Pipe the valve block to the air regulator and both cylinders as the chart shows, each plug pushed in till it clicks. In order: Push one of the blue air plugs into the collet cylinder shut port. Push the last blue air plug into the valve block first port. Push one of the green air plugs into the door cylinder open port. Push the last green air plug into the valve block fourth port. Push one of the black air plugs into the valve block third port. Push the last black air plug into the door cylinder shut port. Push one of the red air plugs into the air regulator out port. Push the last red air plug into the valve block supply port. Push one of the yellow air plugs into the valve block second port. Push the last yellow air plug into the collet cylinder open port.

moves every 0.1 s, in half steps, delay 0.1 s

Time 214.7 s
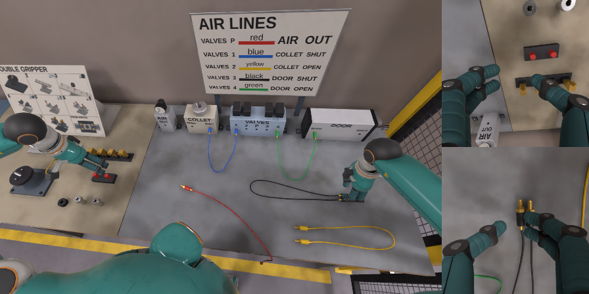C558 R589673309507600498489498401022t500480645i512519646m488519646e592596239 L386643326503600509405500530040t500529645i512472647m488472646e324585277

R498510504
R498508504
R500508500
R500508497
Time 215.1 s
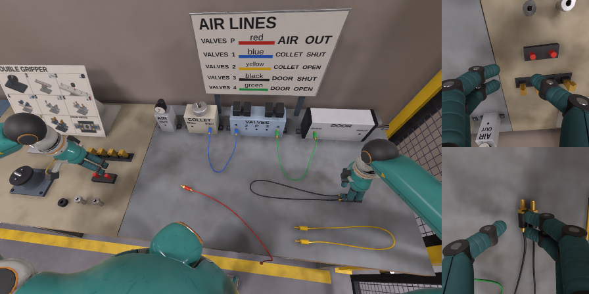C558 R589675310507600498489499401022t500480645i512519646m488519646e592597240 L386643326503600509405500530040t500529645i512472647m488472646e324585277

R499506496
R500506493
R498508491m500501501
R498510491
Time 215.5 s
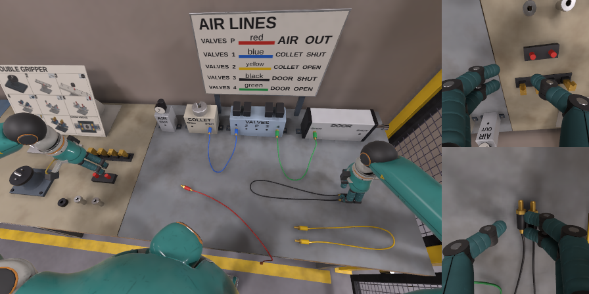C558 R589676309507600498489499401021t500480645i512518646m488518646e592597239 L386643326503600509405500530040t500529645i512472647m488472646e324585277

R500512490i500502501
R500514490m500505502
R501498504i500504502
Ri500506502m500508503
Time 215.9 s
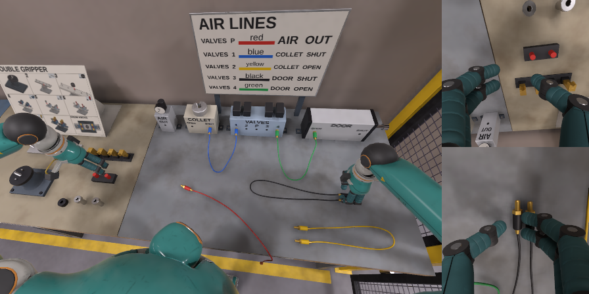C558 R589677308507600498489499401018t500480645i512515645m488514645e592597238 L385643326503600509405500530040t500529645i512472647m488472646e324585277

Rm500507502
Ri500501500
hold
hold
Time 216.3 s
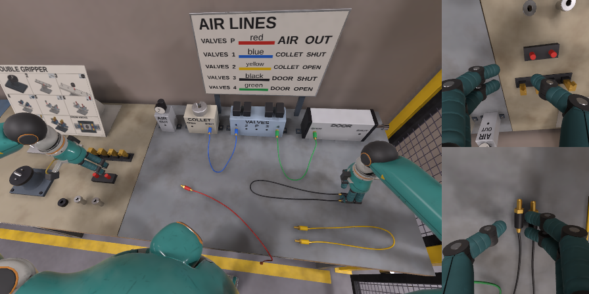C558 R589676309507600498489499401024t500480645i512520647m488520647e592597239 L386643326503600509405500530040t500529645i512472647m488472646e324585277

hold
Ri500499500m500502501
hold
R501500502500502500500t500502499i500498499m500499500
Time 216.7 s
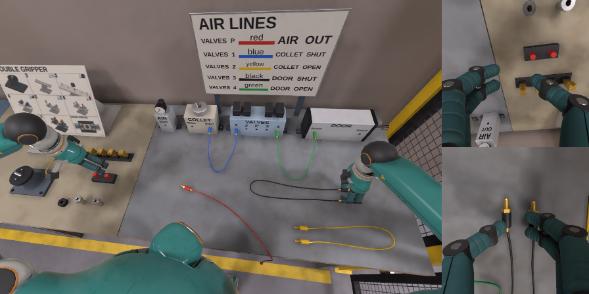C558 R589676309507600498489499401023t500480645i512520647m488520647e592597239 L386643326503600509405500530040t500529645i512472647m488472646e324585277

R502500506500504500500t500505499i500495499m500496499
R503500510501506502500t500501500i500499500m500499500
R504498512501506502500m500499500
R504498512502506499500t500498501
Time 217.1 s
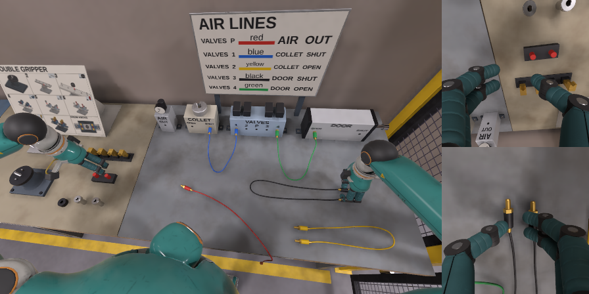C558 R590676310506600498486499401018t500483645i512517646m488518646e592598240 L386643326503600509405500530040t500529645i512472647m488472646e324585277

R503498510502506499500
R502500509500506500500
hold
hold
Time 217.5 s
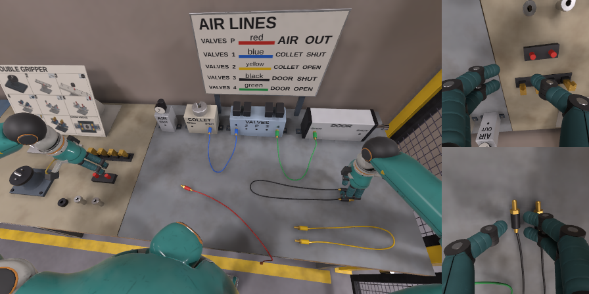C558 R590676312506600498481499402020t500481646i512518647m488518647e592599242 L386643326503600509405500530040t500529645i512472647m488472646e324585277

hold
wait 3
R502502499
hold
hold
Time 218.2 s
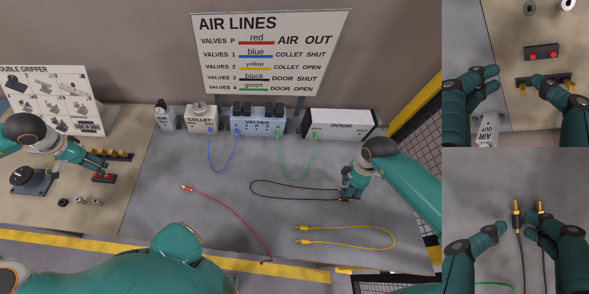C558 R590676312506600498481499402021t500481646i512518647m488518647e592599242 L386643326503600509405500530040t500529645i512472647m488472646e324585277

hold
R500504500
R498506501500502500500
R497508500
R499510498499502498500
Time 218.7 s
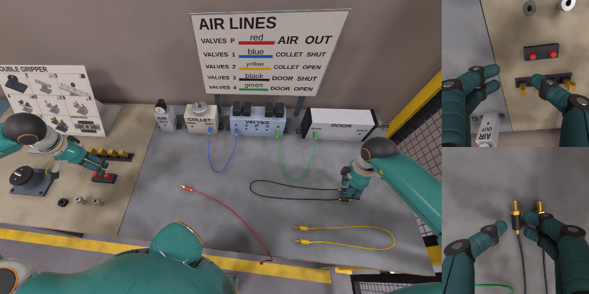C558 R590677312506600498480499402021t500481646i512518647m488518647e592599242 L386643326503600509405500530040t500529645i512472647m488472646e324585277

R499510498
R500510500500502500500
R500506500
hold
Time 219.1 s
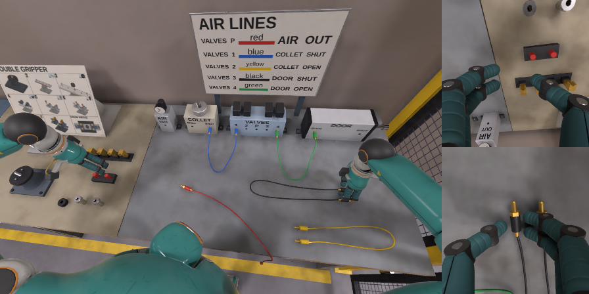C558 R590679312507600497479499402021t500481646i512518647m488518647e592600242 L386643326503600509405500530040t500529645i512472647m488472646e324585277

Rt500504500i500496500m500496500
Rt500505500i500495500m500495500
Rt500505500i500495500
Rt500505500i500495500m500495500
